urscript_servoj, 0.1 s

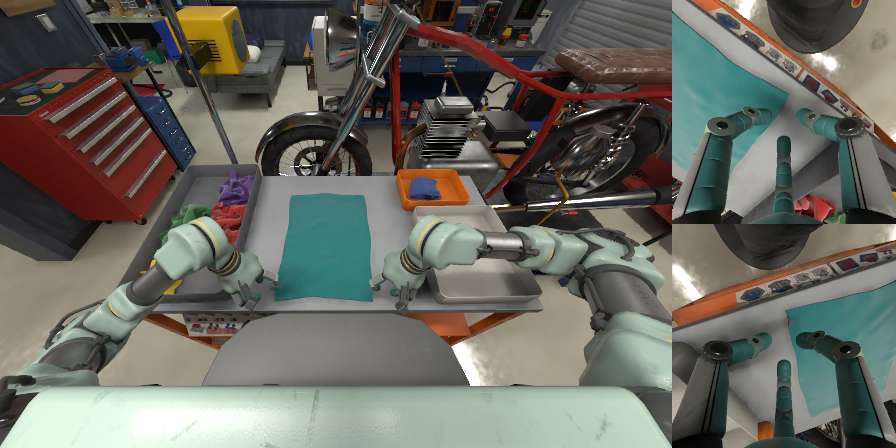R joints 60 45 -82 138 93 -104 77, 334 -132 973, 8 18 -98, 70 69 18, 33, tips 0 -25 146, 21 12 146, -21 12 146. L joints 23 42 -34 138 112 -138 90, 329 192 971, 6 -20 -98, -89 43 -14, 33, tips 0 25 147, 21 -12 146, -21 -12 146. Torso joints 503. Base. Head 0 52. Camera 100 0 1531, 61 0 -79, 0 -100 0
servoj([1.0401, 0.7784, -1.4363, 2.4013, 1.6193, -1.8090, 1.3502]) # right
rq_move(196) # right
set_thumb([0.000, -0.025, 0.146]) # right
set_index([0.021, 0.012, 0.146]) # right
set_middle([-0.021, 0.012, 0.146]) # right
servoj([0.4067, 0.7330, -0.5858, 2.4091, 1.9588, -2.4156, 1.5717]) # left
rq_move(195) # left
set_thumb([0.000, 0.025, 0.147]) # left
set_index([0.021, -0.012, 0.146]) # left
set_middle([-0.021, -0.012, 0.146]) # left
set_torso([0.503])
set_base([0.000, 0.000, 0.0000])
set_head([0.0000, 0.9067])

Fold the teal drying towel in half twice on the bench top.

servoj([1.0418, 0.7869, -1.4240, 2.3893, 1.6359, -1.7919, 1.3140]) # right
rq_move(197) # right
set_thumb([0.000, -0.025, 0.147]) # right
servoj([0.4257, 0.7189, -0.5854, 2.3931, 1.9925, -2.4395, 1.3776]) # left
rq_move(196) # left
set_base([0.000, 0.000, -0.0001])
set_head([-0.0010, 0.9068])
